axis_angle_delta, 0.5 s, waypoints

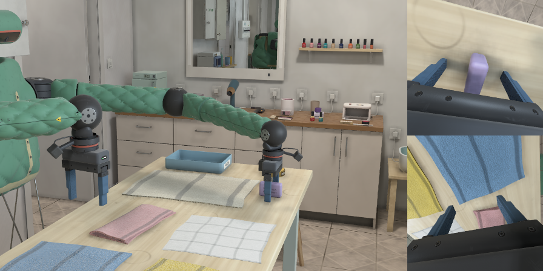R 676 -392 162, 0 0 -100, -99 16 0, 85. L 1015 225 13, 0 0 -100, -2 -100 0, 110. Camera 1323 -1441 582, -31 93 -21, 95 32 0

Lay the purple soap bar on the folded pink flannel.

right position: 0.0 0.0 0.0
left position: -0.3 0.1 4.1; rotation: 0.10 -0.43 0.90 26.8; gripper: 11.0
